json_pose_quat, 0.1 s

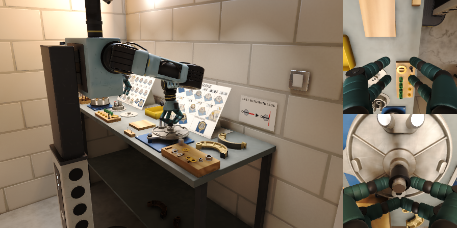R 415 -48 82, 1 -16 -99, 100 8 0, 23, tips 19 -20 109, 19 20 109, -19 6 108, -19 -6 108. L 303 335 200, 0 0 -100, -100 -3 0, 32, tips 19 24 131, 19 -24 131, -19 -24 131, -19 23 131. Base. Camera -319 -1090 527, 55 79 -29, 82 -57 0
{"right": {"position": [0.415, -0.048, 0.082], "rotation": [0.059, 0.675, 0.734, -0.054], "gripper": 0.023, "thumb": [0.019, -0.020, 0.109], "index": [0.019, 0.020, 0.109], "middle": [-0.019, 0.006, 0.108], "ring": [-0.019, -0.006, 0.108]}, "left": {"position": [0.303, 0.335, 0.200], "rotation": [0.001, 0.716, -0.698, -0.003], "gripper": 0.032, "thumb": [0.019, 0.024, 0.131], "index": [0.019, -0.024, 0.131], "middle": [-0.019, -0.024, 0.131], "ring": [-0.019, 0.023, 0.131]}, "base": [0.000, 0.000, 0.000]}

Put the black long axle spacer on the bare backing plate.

{"right": {"position": [0.415, -0.048, 0.071], "rotation": [0.059, 0.675, 0.734, -0.052], "gripper": 0.009, "thumb": [0.019, -0.015, 0.106], "index": [0.019, 0.013, 0.105], "middle": [-0.019, 0.001, 0.104], "ring": [-0.019, 0.000, 0.104]}, "left": {"position": [0.303, 0.336, 0.200], "thumb": [0.018, 0.024, 0.131], "ring": [-0.019, 0.024, 0.131]}}
